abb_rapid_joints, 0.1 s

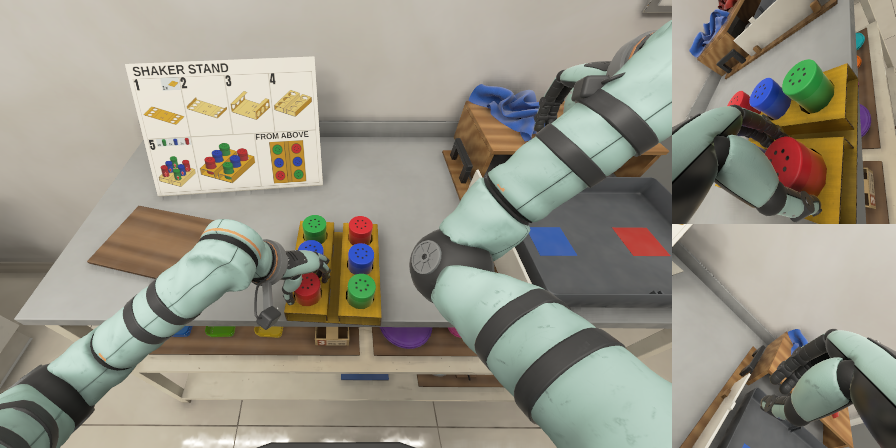R joints 78 -10 48 119 40 -165 34, 513 -291 1133, 14 -1 -99, 99 -5 14, 12, tips 13 27 104, 17 52 106, 3 52 105. L joints 35 30 -35 123 69 -101 44, 411 51 882, 0 0 -100, -65 76 0, 57, tips 13 -4 105, 19 -75 106, 3 -74 105. Torso joints 245. Base. Head 0 42. Camera 141 0 1368, 65 0 -76, 0 -100 0
T_ROB_R: MoveAbsJ [77.9,-10.3,48.0,118.6,40.0,-164.8,33.6], vmax, fine, tool0;
T_ROB_R: g_MoveTo 12.4;
T_ROB_R: Set_thumb [13.0,26.8,104.2];
T_ROB_R: Set_index [17.4,52.1,105.6];
T_ROB_R: Set_middle [3.2,51.6,105.2];
T_ROB_L: MoveAbsJ [34.8,29.7,-34.8,123.1,69.5,-100.7,43.7], vmax, fine, tool0;
T_ROB_L: g_MoveTo 57.5;
T_ROB_L: Set_thumb [12.8,-4.4,104.7];
T_ROB_L: Set_index [18.5,-74.7,105.8];
T_ROB_L: Set_middle [3.0,-74.2,105.5];
Set_torso [245.4];
Set_base [0.0,0.0,0.0];
Set_head [-0.1,42.0];

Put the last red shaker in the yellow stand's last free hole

T_ROB_R: g_MoveTo 12.7;
T_ROB_R: Set_thumb [13.0,26.2,104.0];
T_ROB_R: Set_index [17.4,52.1,104.8];
T_ROB_R: Set_middle [3.1,52.1,105.1];
T_ROB_L: g_MoveTo 63.5;
T_ROB_L: Set_thumb [12.8,-1.4,104.7];
T_ROB_L: Set_index [17.7,-76.7,105.7];
T_ROB_L: Set_middle [3.0,-78.2,105.3];
Set_base [-0.1,0.0,0.0];
